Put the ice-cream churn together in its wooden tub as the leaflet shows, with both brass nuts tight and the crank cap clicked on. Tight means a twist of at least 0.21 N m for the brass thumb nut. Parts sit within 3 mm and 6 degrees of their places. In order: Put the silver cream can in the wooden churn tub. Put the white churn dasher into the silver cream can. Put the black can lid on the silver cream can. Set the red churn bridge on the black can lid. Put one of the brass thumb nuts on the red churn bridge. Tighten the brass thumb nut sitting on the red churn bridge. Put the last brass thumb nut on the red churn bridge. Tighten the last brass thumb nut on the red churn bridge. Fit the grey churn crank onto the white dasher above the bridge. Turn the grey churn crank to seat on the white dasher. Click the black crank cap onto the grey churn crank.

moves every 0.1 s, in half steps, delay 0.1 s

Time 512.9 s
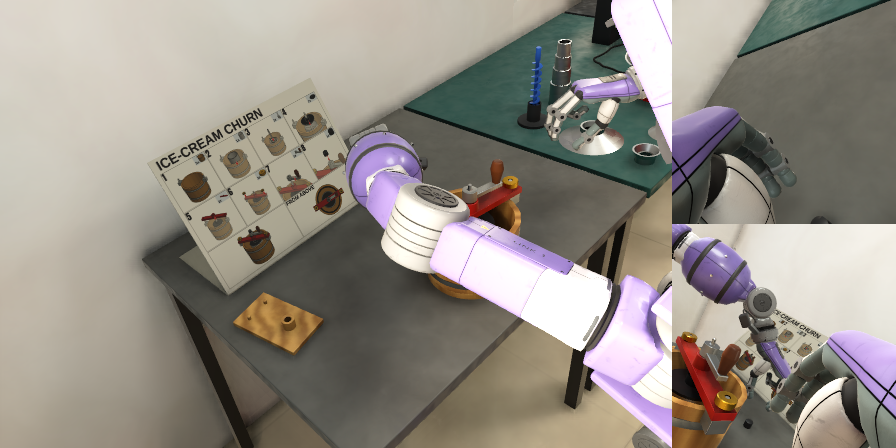C537 R584642479448585492415450515032t514523625i524570625m506570626r490540566e692652473 L505677490500600500482500402035t515478624i523428626m506428625r490460566e510616395

L501530499e499508501
L503532500
L503534500
L503538500
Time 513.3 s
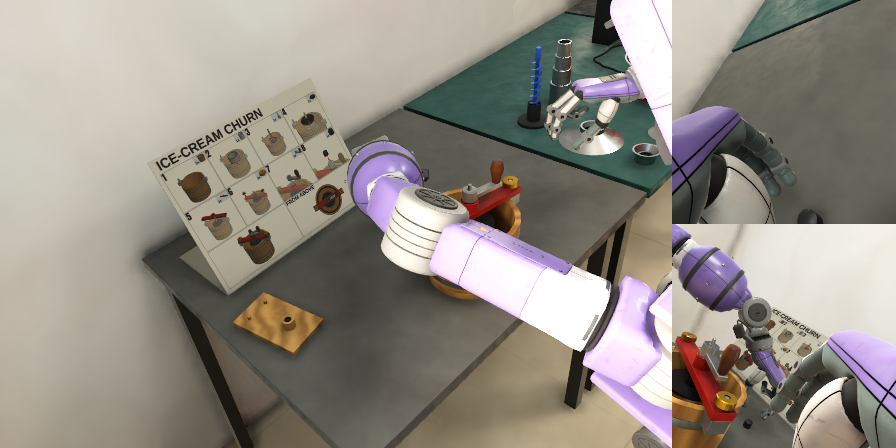C537 R584642479448585492415450515032t514523625i524570625m506570626r490540566e692652473 L506683490500600500482500402035t515478624i523428626m506428625r490460566e510619395

L501536499
L500528500
L499518499
L500508500
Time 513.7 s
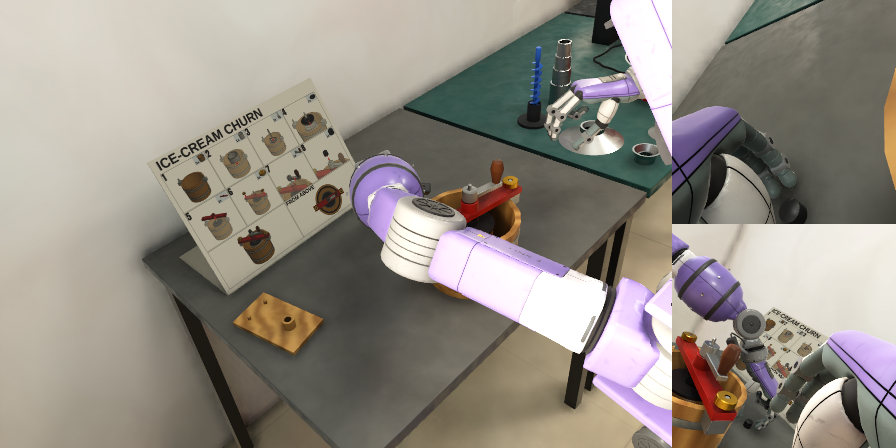C537 R584642479448585492415450515032t514523625i524570625m506570626r490540566e692652473 L506689490500600500482500402035t515478624i523428626m506428625r490460566e509622396

hold
hold
Lt500497500i500504500m500503500
Lt500491500i500510500m500509500
Lt500488500i500513500m500512500
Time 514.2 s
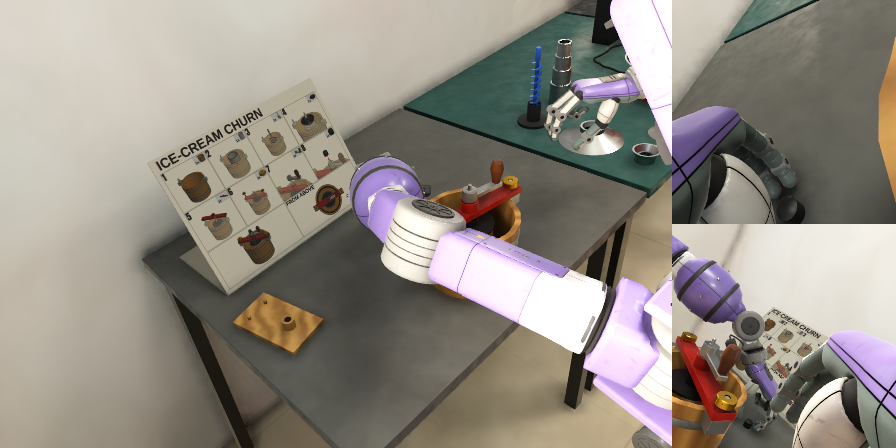C537 R584642479448585492415450515032t514523625i524570625m506570626r490540566e692652473 L506689490500600500482500402029t515475624i523432626m506431626r490460566e509622396

Lt500489500i500507499m500507500
Lt500497500i500505499m500506500
Lt501496498i500504498m500504498
Lt502484494i499510497m500510495r500500498
